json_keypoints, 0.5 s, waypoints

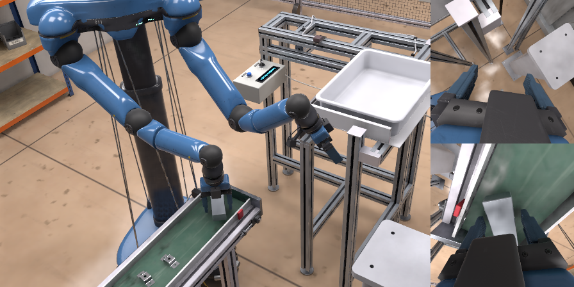R 524 227 24, -1 0 -100, -6 -100 0, 72. L 535 619 200, -2 50 -87, 100 4 0, 94. Camera 1808 184 1276, -79 4 -61, 13 99 -11
{"right": {"points": [524.9, 227.3, 144.5, 526.7, 273.2, 24.5, 520.9, 181.4, 24.5]}, "left": {"points": [537.6, 558.6, 304.4, 592.1, 620.8, 200.4, 478.2, 616.5, 200.6]}}

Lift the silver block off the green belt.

{"right": {"points": [523.3, 228.3, 133.4, 526.4, 274.0, 13.3, 520.5, 182.2, 13.5]}, "left": {"points": [538.0, 558.6, 305.0, 592.4, 620.7, 201.0, 478.5, 616.5, 201.3]}}
